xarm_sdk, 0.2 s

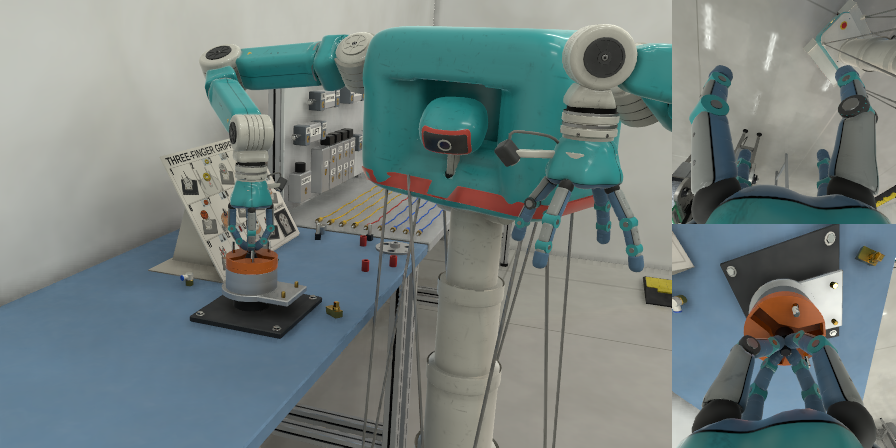R 296 -306 136, 3 3 -100, 57 82 4, 6, tips 0 -8 122, 10 0 123, 0 11 123, -8 0 122. L 337 366 305, 0 0 -100, 0 -100 0, 126, tips 0 73 123, 73 0 123, 0 -73 123, -73 0 123. Base. Camera 1078 736 536, -67 -69 -26, -72 69 3
right.set_servo_cartesian([295.7, -306.4, 136.3, 177.8, 0.3, 145.4])
right.set_gripper_position(37)
right.move_thumb(0.0, -8.3, 122.3)
right.move_index(10.3, 0.0, 122.7)
right.move_middle(0.0, 10.7, 123.0)
right.move_ring(-8.4, 0.0, 122.5)
left.set_servo_cartesian([336.9, 366.3, 305.2, 180.0, 0.1, 0.0])
left.set_gripper_position(850)
left.move_thumb(0.0, 72.7, 123.1)
left.move_index(72.8, 0.0, 123.1)
left.move_middle(0.0, -72.8, 123.1)
left.move_ring(-72.8, 0.0, 123.1)
base.move(0.0, 0.0, 0.0)

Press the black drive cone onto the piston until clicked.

right.set_servo_cartesian([296.3, -306.3, 136.2, 177.8, 0.3, 145.4])
right.set_gripper_position(0)
right.move_thumb(1.0, 7.7, 112.2)
right.move_index(-17.7, 2.0, 100.9)
right.move_middle(3.0, -18.3, 101.0)
right.move_ring(16.6, 2.0, 104.4)
left.set_servo_cartesian([337.3, 366.3, 305.1, 180.0, 0.1, 0.0])
base.move(-0.1, 0.0, 0.0)
